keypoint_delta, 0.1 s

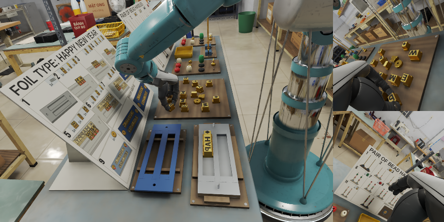R 79 60 954, 0 100 0, -92 0 38, 96, tips 15 -12 123, 21 106 124, 4 106 125. L -33 358 560, 0 100 1, -63 1 -77, 6, tips 15 -32 124, 16 -61 125, 7 -44 66. Base. Camera 379, -7 56 82, 99 13 0

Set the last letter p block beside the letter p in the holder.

L500500500504499505496500496t501495498i501505499m500500499 B500500500
